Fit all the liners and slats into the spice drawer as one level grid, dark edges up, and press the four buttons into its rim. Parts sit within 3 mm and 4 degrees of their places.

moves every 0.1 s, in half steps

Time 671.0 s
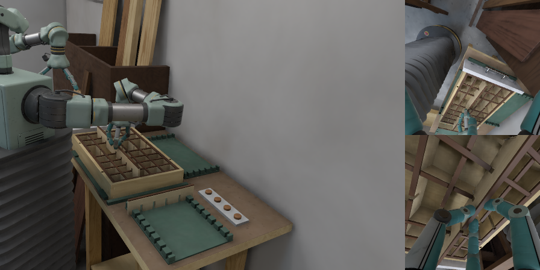C522 R426652588491599494418490444021t500497645i522515647m478515646e480596542 L346612643500600500499500600142t500609627i595445629m405445629e279576641

hold
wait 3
R499498499
hold
R500500497
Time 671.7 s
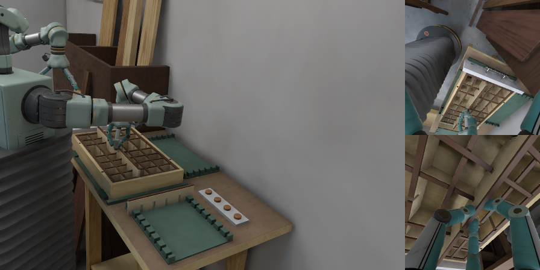C522 R426653588491599494418490444021t500497645i522515647m478515646e480597542 L346612643500600500499500600142t500609627i595445629m405445629e279576641

R500500497
R500502497
R500502497
R500502497
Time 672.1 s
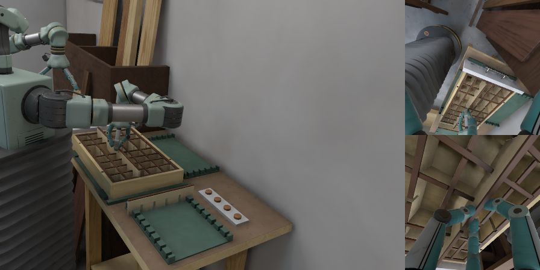C522 R426654588491599494418490444021t500497645i522515647m478515646e480597541 L346612643500600500499500600142t500609627i595445629m405445629e279576641

hold
R499500499501500499500
R497500497
R497500497
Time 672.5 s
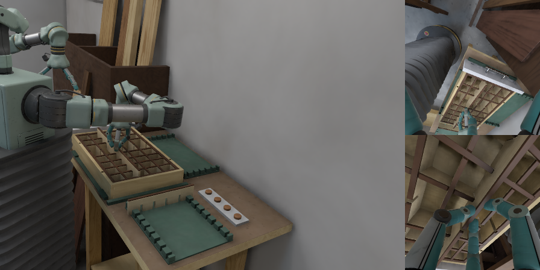C522 R426655588492600495418490444021t500497645i522515647m478515646e480597541 L346612643500600500499500600142t500609627i595445629m405445629e279576641

hold
hold
R500498497
hold
hold
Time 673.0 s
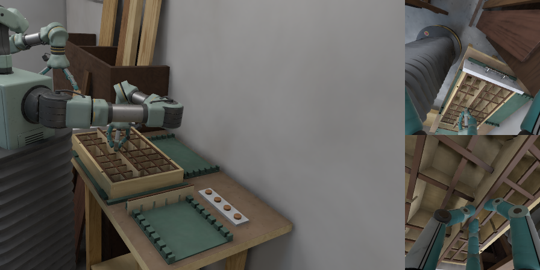C522 R426655588492600495418490444021t500497645i522515647m478515646e480598541 L346612643500600500499500600142t500609627i595445629m405445629e279576641

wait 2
R499498499
R499500499
R499502499
R500502497
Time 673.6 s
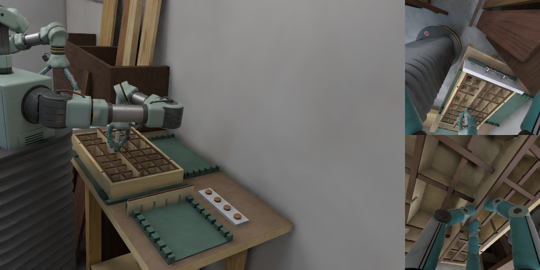C522 R426655588492600495418490444021t500497645i522515647m478515646e480598541 L346612643500600500499500600142t500609627i595445629m405445629e279576641

R500502497
R500502497
R499502499
R500502497
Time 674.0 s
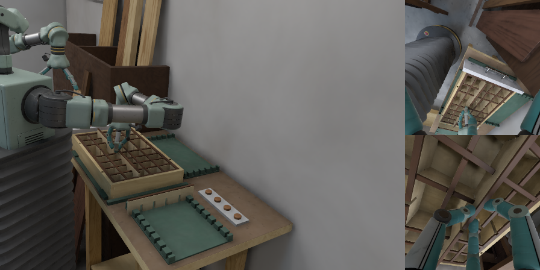C522 R426656588492600495418490444021t500497645i522515647m478515646e480598541 L346612643500600500499500600142t500609627i595445629m405445629e279576641

R501502499501500501500
hold
R500500497
hold
hold
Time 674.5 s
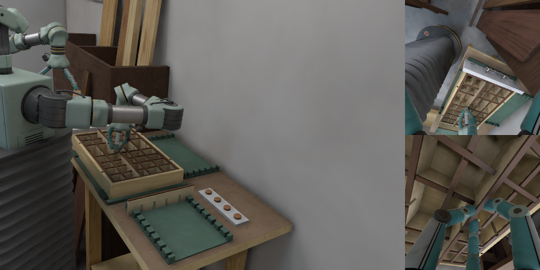C522 R426657588491599495418490444021t500497645i522515647m478515646e481599540 L346612643500600500499500600142t500609627i595445629m405445629e279576641

R499498499
hold
hold
Rt500512493i502500500m498500500
Rt500490499i509505500m491505500
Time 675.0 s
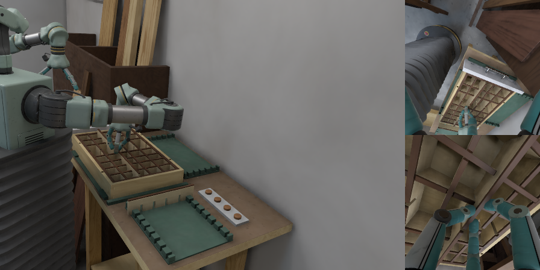C522 R426657588491600495418490444023t500498644i522517647m478517647e481599541 L346612643500600500499500600142t500609627i595445629m405445629e279576641

Rt500491498i509505499m491505499
Ri510502499m490502499
Rt500490502i503500500m497500500
Rt500493503i499498500m501498500
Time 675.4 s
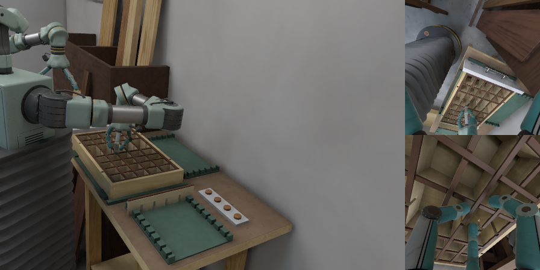C522 R426657588491600495418490444043t500485644i531519646m469519646e481599541 L346612643500600500499500600142t500609627i595445629m405445629e279576641

Rt500496503i497497501m503497501
Rt500499502m503497501
Ri498498500
Ri499499500
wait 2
R500486497
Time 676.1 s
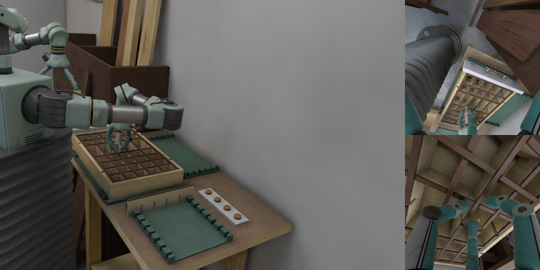C522 R426657588491600495418490444039t500483647i528516647m472516647e481599541 L346612643500600500499500600142t500609627i595445629m405445629e279576641

R501472496500502500500
R508458489499508499500
R518456479499516499500
R531468460499528496500
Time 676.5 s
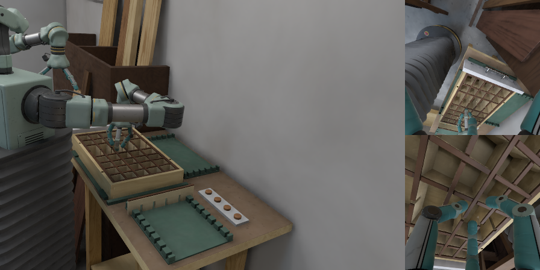C522 R427653587491600495417490445039t500483647i528516647m472516647e481596539 L346612643500600500499500600142t500609627i595445629m405445629e279576641

R542482446500536494500
R549492436499542493500
R554496435500542494500
R554496438500542494500
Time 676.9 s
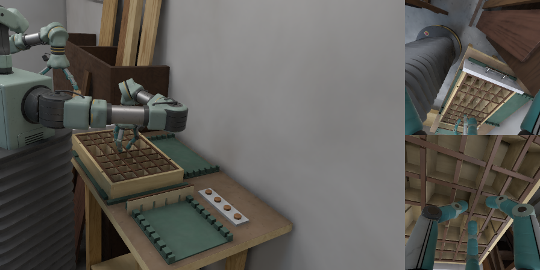C522 R436650578494600497406493467039t500483647i528516647m472516647e485595527 L346612643500600500499500600142t500609627i595445629m405445629e279576641

R556498440500542494500
R554498440500544494500
R554498438500544494500
R554498438501544493500
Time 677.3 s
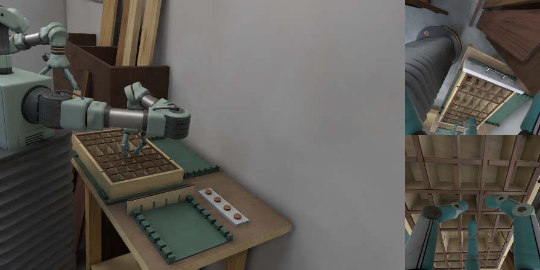C522 R445650567496600498400496492039t500483647i528516647m472516647e488595511 L346612643500600500499500600142t500609627i595445629m405445629e279576641

R554498438501542493500
R554498438500542494500
R554496435501544496500
R554496432501544499500
